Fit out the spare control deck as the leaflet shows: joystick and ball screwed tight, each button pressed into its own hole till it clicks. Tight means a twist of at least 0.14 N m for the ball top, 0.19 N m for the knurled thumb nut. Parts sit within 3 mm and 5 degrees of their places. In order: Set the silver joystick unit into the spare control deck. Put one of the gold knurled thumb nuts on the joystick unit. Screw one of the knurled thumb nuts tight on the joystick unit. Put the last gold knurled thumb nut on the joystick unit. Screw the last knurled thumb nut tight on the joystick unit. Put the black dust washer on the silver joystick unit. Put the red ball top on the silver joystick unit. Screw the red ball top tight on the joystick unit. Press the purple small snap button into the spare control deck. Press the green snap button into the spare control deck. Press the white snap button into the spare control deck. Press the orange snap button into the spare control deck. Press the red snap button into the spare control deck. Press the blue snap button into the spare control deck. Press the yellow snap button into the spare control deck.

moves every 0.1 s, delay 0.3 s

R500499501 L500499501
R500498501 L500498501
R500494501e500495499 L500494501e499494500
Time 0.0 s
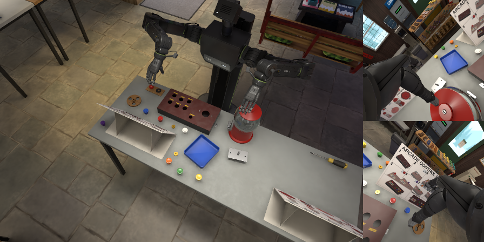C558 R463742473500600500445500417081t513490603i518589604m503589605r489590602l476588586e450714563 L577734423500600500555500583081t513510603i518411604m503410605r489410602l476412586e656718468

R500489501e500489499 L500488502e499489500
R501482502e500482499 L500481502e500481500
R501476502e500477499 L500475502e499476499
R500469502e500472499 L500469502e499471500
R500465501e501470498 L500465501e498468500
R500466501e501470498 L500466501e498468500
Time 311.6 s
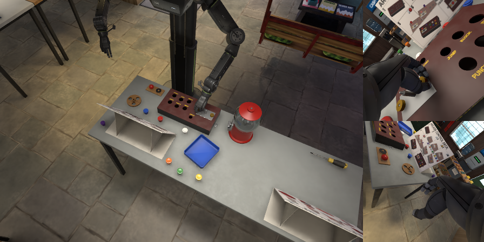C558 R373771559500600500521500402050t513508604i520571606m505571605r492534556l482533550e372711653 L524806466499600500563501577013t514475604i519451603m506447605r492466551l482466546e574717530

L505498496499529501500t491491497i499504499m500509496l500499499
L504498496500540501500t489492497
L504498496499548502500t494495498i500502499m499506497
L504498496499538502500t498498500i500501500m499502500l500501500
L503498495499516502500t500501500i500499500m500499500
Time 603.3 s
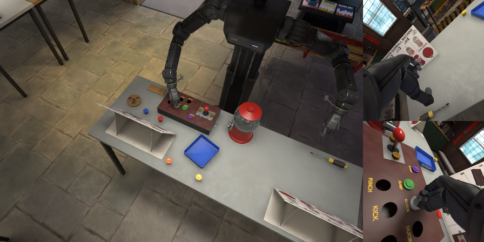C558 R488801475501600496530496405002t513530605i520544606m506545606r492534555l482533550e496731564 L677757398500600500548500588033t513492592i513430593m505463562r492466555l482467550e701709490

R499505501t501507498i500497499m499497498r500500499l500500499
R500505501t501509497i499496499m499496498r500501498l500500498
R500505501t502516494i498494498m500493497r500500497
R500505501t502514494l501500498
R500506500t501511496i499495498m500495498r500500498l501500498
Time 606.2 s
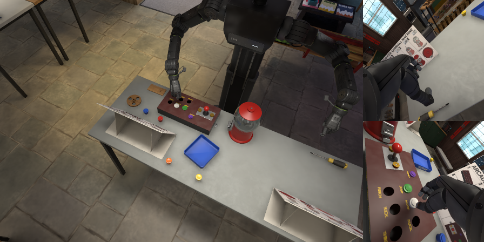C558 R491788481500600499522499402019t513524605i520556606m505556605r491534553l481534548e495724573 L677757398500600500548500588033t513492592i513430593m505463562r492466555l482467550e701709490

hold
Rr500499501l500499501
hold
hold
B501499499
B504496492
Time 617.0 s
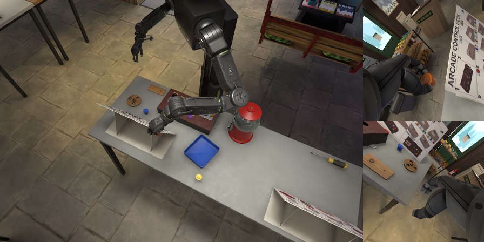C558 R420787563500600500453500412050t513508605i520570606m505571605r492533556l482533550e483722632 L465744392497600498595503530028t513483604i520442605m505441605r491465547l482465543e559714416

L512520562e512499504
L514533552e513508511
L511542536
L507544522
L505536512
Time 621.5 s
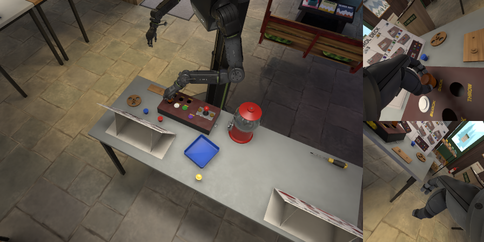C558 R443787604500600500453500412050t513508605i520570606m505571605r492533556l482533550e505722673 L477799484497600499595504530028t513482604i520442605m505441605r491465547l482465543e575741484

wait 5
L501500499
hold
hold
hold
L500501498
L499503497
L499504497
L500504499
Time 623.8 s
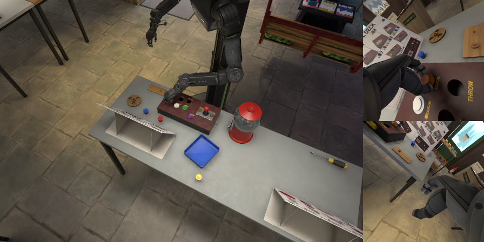C558 R443787604500600500453500412050t513508605i520570606m505571605r492533556l482533550e505722673 L477805483497600499595504530028t513483605i520442606m505441605r491464547l482465543e573742485

L501498500t500502500i500498500m500497500
L502494500t500505500i500493500m500494500r500500501l500500501
L502490500i500492500m500494500l500501503
L503487500t500495500i500505500m500504500r500501508l501502507
L502487500i500506500m500505500
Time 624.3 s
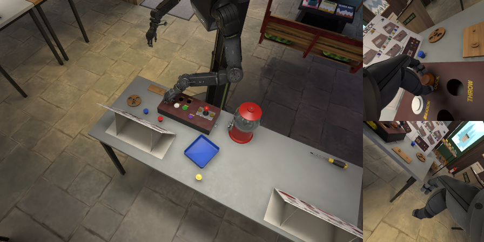C558 R443787604500600500453500412050t513508605i520570606m505571605r492533556l482533550e505722673 L477806483497600499595504530034t513486605i520439606m505438605r491465547l482465543e573742485

L502490500m500505500
L501494500t500495500i500507500m500505500l500500501
Lt500495500m500505500
Li500507500m500505500
Lt500495500i500507500m500506500
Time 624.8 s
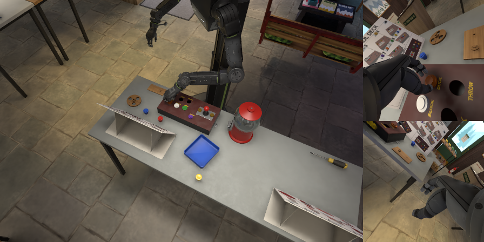C558 R443787604500600500453500412050t513508605i520570606m505571605r492533556l482533550e505722673 L477802483497600498595504530029t513482605i520440606m505440605r492466555l482467550e574742484

L501499500t500495500i500507500m500505500
Lt500495500i500507500m500506500
Lt500495500i500508499m500506500
Lt500495500m500506500
Lt500494499m500506499
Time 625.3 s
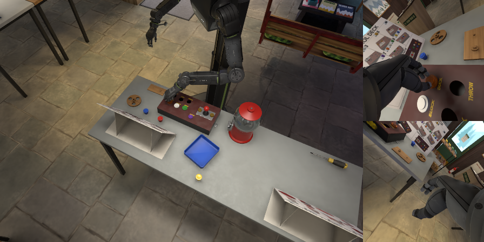C558 R443787604500600500453500412050t513508605i520570606m505571605r492533556l482533550e505722673 L477801483497600499595504530012t513475605i520452606m505448606r492466555l482467550e574742484

L501500500t500494500m500505500
L501501500t500495500
L501503500t500496500m500502500
L501504500t500496499i499502500m500503499
L501505499t500491497i499504499m500505498r500500498l500500499
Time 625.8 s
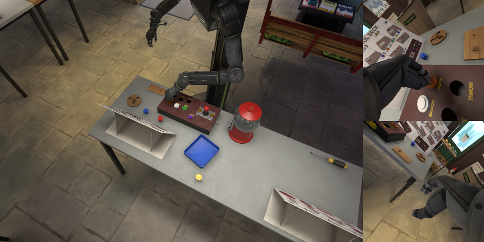C558 R443787604500600500453500412050t513508605i520570606m505571605r492533556l482533550e505722673 L477801483497600499595504530000t513467605i520458605m505457606r492466555l482467550e574741484

L501505499t501488495i498506497m499506496l500500498
L500505500t501490496i499505498m499504497r500500497l501500498
L500505500t501488495i498506497m499505497l501500498
L500505500t501486494i498507497m500506497r500500498l501500498
L501505500r500500498l500500498
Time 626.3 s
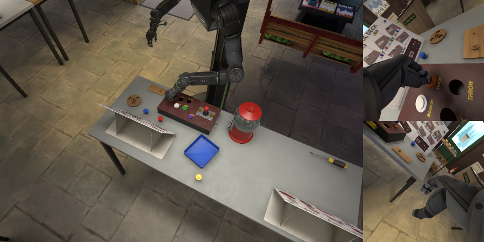C558 R443787604500600500453500412050t513508605i520570606m505571605r492533556l482533550e505722673 L477803483497600499595504530000t513464604i520459605m505459605r492466554l482467549e574742484

Lr500500498l500500498
Lr500500498l500500498
Lr500500498
Lr500499498l500499498
hold
Lr500499499
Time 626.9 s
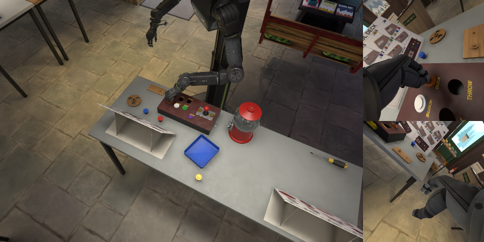C558 R443787604500600500453499412050t513508605i520570606m505571605r492533556l482533550e505722673 L478804483496600499595504530000t513463604i520459605m506459605r492467550l482467545e574742485

Lr500499499l500499499
L500503500
L500500500
L500496500r500499499
L501493500
L501491500
hold
L502495500
hold
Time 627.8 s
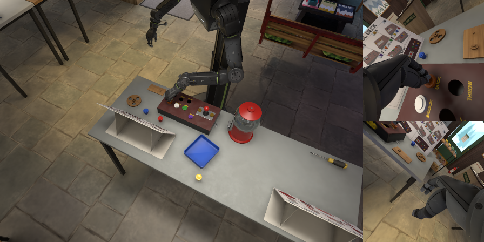C558 R443787604500600500453500412050t513508605i520570606m505571605r492533556l482533550e505722673 L477803483497600499595504530000t513463604i520459605m506459605r492464547l482465543e574742485

hold
hold
L501499500
L501493500
L500487498t501487495
L497480494500502500500t501492497i499504499m499503498r500500501l500500501
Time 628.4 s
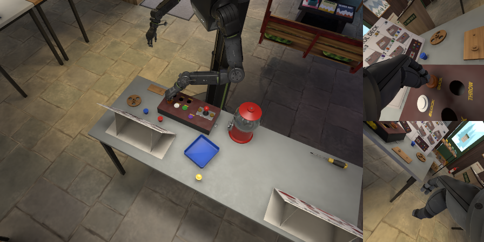C558 R443787604500600500453500412050t513508605i520570606m505571605r492533556l482533550e505722673 L478801483497600499595504530000t513463604i520459605m506459605r492464547l482465543e574742484

L493479488500504500500t500498499i499499499m499499499r500501505l500501502
L487484477500507500500t499509501i500493500m500490501l501502506
L481492467500509500500t499503501i500495501m500496501r500501507l500501504
L476502457500511500500t500507501i501492500m500492501
L473509452500512500500t500502500i500497499m500498500r500501503l500500501
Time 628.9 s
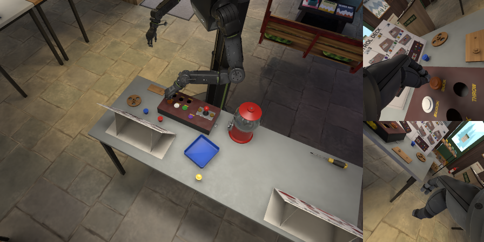C558 R443787604500600500453500412050t513508605i520570606m505571605r492533556l482533550e505722673 L477796482497600498596504528000t513463604i520458606m506459605r492465548l482465544e574740482

L474514452501511500500t500507500i500494499m500493500l501501502
L476516455500510501500t500511500i500489500m500490500
L481517463500508501500t500516500i500484500m500485500
L486518471500507501500t500518500i500483500m500483500
L491516480500505501500i500487500m500487500
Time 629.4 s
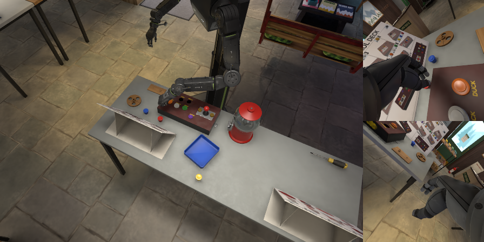C558 R443787604500600500453500412050t513508605i520570606m505571605r492533556l482533550e505722673 L468797467497600499599503514008t512471605i520450605m506450605r492466555l482467549e564734469

L495514486500504501500i500493500
L498509492
L500505496
L501503499
L501501500
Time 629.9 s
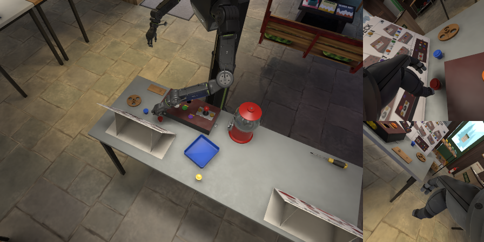C558 R443787604500600500453500412050t513508605i520570606m505571605r492533556l482533550e505722673 L462804456496600500600504505050t512491605i520429606m506429605r492466556l482468550e555731464

hold
hold
L500505501
L500510501
L501516502
L501519502499500500500
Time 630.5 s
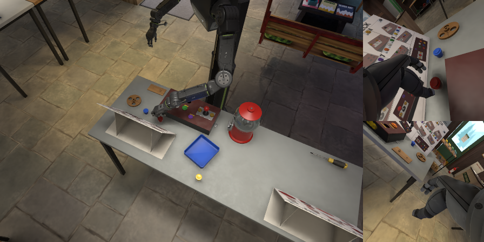C558 R443787604500600500453500412050t513508605i520570606m505571605r492533556l482533550e505722673 L462806455496600500600504504051t512493605i520429605m506429605r492466556l482468550e554731464

L501520501
L501519500
L501515500
L502511500t500498500i500502500m500503500
L502507500t500496500i500505500m500505500
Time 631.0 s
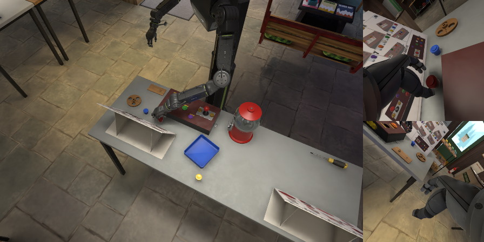C558 R443787604500600500453500412050t513508605i520570606m505571605r492533556l482533550e505722673 L462811456496600500600504504051t512493605i520429605m506429605r492466555l482468550e551733466

L501505501m500505500
Lt500496500i500505500m500505500
Lt500496500i500505500m500505500
Lt500496500i500505500m500505500
Lt500496500i500505500m500505500
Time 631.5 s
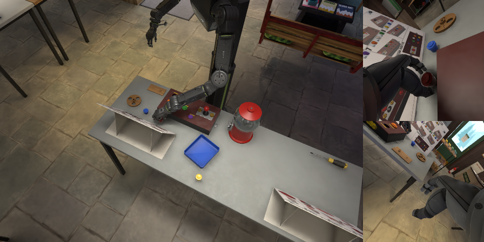C558 R443787604500600500453500412050t513508605i520570606m505571605r492533556l482533550e505722673 L462816456496600499600504504044t512490605i520433605m506433605r492466556l482468550e549734467

Lt500495500i500506500m500505500
Lt500495500i500506500m500506500
Lt500499500i500506500m500503500
L501500500t500495499i499502499m500502499
Lt501490498i499503499m500503498r500500498l500499499
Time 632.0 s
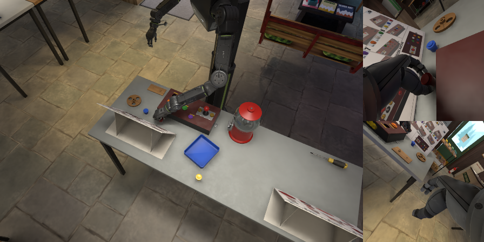C558 R443787604500600500453500412050t513508605i520570606m505571605r492533556l482533550e505722673 L462816456496600499600504504032t513484605i520440606m506440606r492466555l482468550e549734467

Lt501484497i499504499m500505498l500500498
L501499500t501486497i499506499r500500497
L501495500t501486497i499507498m499507498l501500498
L501489500t501487497r500500498l501500498
L501482500r500500498
L501475500m500507498r500500498l500500498
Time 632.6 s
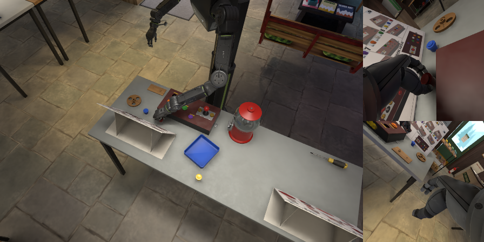C558 R443787604500600500453500412050t513508605i520570606m505571605r492533556l482533550e505722673 L462816456496600499600504504029t512483605i520441606m506441605r492466553l482467548e549734467

L502468500
L504462501r499500498l500500498
L511455506
L520451512
L535455521r500499499l500499499
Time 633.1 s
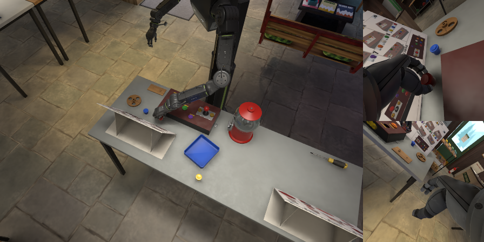C558 R443787604500600500453500412050t513508605i520570606m505571605r492533556l482533550e505722673 L462810455496600499600504504028t512483604i520442605m505442605r492467551l483467545e552732465

L549463529
L560477536
L566488539
L569497541r500499499l500499500
L569502541501501499500
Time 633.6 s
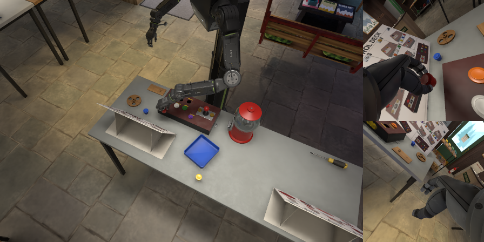C558 R443787604500600500453500412050t513508605i520570606m505571605r492533556l482533550e505722673 L471793460496600499600504504028t512483604i520442605m505442605r492466549l482467544e566727461

L566506538
L560510534
L549516528
L537520521
L523520513
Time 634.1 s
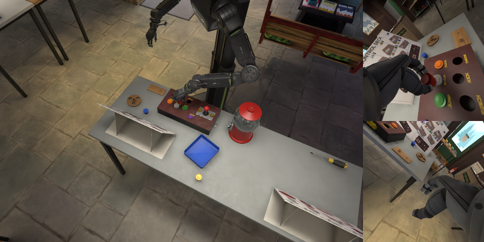C558 R443787604500600500453500412050t513508605i520570606m505571605r492533556l482533550e505722673 L495791475496600499600504504028t513483604i520442605m505442605r492465548l482465543e588720464

L513518507
L506513503
hold
L502504501
hold
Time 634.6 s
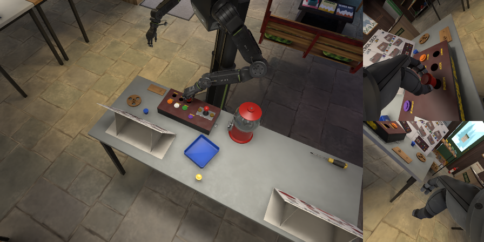C558 R443787604500600500453500412050t513508605i520570606m505571605r492533556l482533550e505722673 L509797483496600499600504504028t513483604i520442605m505442605r492465548l482465543e598719472

hold
hold
hold
L499502500
L498503500
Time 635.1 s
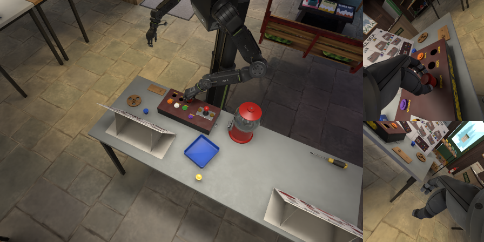C558 R443787604500600500453500412050t513508605i520570606m505571605r492533556l482533550e505722673 L510800484497600499600503504028t513483604i520442605m505442605r492465548l482465543e599720473

L499505500
L500505500
L500507500
L500508500
L500511500
L501512500
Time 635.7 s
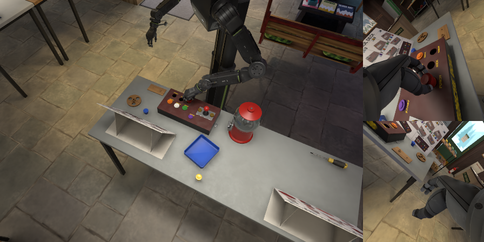C558 R443787604500600500453500412050t513508605i520570606m505571605r492533556l482533550e505722673 L509801484497600499600503504028t513483604i520442605m505442605r492465548l482465543e598721473

L501510501t500487498r500499499l500499499
L501507500t500490498i499505499m500505498
L501505500t500497500i500502500m500502500l500501500
L501504500t500501500i500499500m500499500r500501501l500501501
Lt500501500i500499500m500499500
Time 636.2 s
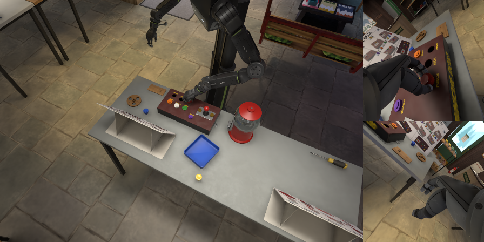C558 R443787604500600500453500412050t513508605i520570606m505571605r492533556l482533550e505722673 L509805484497600500600503504028t512483605i520442605m505442605r492465547l482465543e597723475

Lt500502500i500498500m500498500
L501497500t500502500i500498500m500498500
L501494500t500506500i500493500m500493500r500500501l501500501
L501490500t500506500r500501502l500500501
L501488500t500495500i500504500m500505500r500501507l501502506
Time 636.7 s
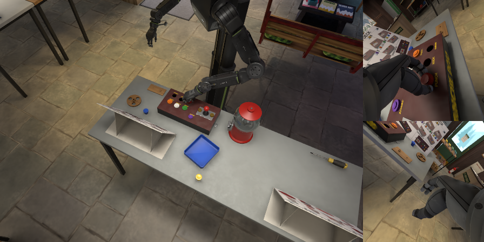C558 R443787604500600500453500412050t513508605i520570606m505571605r492533556l482533550e505722673 L509806484497600499600503504032t512484605i520440605m505439606r492465548l481466543e596724475

L501488500i500505500m500506500
L501491500i500506500m500506500
L501494500t500494500i500506500m500506500l500500502
Lt500495500i500506500m500506500
Lt500495500i500506500m500506500
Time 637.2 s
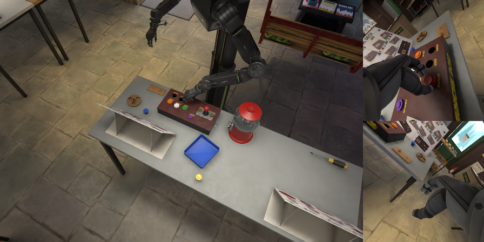C558 R443787604500600500453500412050t513508605i520570606m505571605r492533556l482533550e505722673 L509803484497600499600503504031t512483605i520439606m505440606r492466555l482468549e598722474

Lt500495500i500506500m500506500
Lt500495500i500506500m500506500
Lt500494500i500506500m500506500
Lt500494499i500507499m500507499
Lt500494499i500507499m500506499
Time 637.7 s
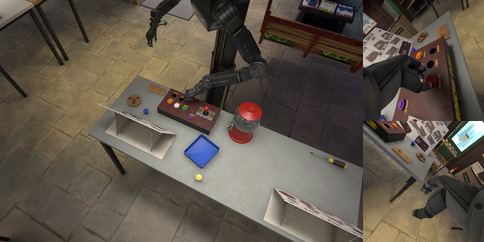C558 R443787604500600500453500412050t513508605i520570606m505571605r492533556l482533550e505722673 L510802484497600499600503504015t512476605i520448606m505448606r492466555l482468550e598721474

Lt500495500m500505500
L500501500m500503500
L500502500t500496500
L501503500t500498499i499500500
L501504500t501494498i499502499m500503498r500500499l500500499
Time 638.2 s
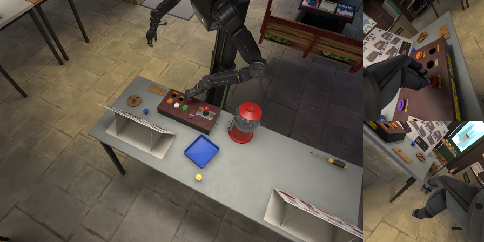C558 R443787604500600500453500412050t513508605i520570606m505571605r492533556l482533550e505722673 L510802484497600499600503504000t513468604i520457605m505457606r492466555l482468550e598721474

L501505500t501490496i498505499m500506497r500500498l500500498
L501506501t502486495i498507498m500507496r500500497l501500498
L500506501l501500498
L500505500t501487495r500500498l501499498
L500505500t501487495i499507497r500500498
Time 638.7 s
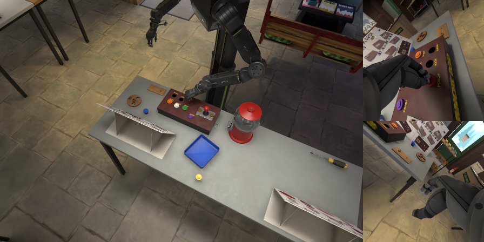C558 R443787604500600500453500412050t513508605i520570606m505571605r492533556l482533550e505722673 L510803484497600499600503504000t513465604i519458605m505459605r492466554l482468549e598722474

Lr500500498l500500498
Lr500500498l500500498
Lr500500498
Lr500500498l500500498
Lr500499498l500499498
hold
